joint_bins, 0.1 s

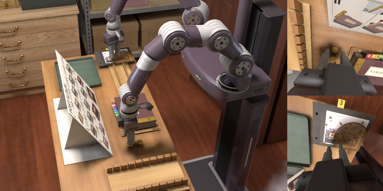R joints 36 35 30 91 2 25 34, 381 -416 927, 0 2 -100, -95 -33 -1, 25. L joints -3 40 31 81 0 29 0, 483 168 915, -1 0 -100, -6 -100 0, 38. Torso joints 794. Base. Camera 842 1343 2129, -26 -73 -63, -95 32 2

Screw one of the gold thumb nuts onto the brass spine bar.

135 134 124 120 128 134 135 74 128 128 128 128 128 128 128 103 128 128 128 128
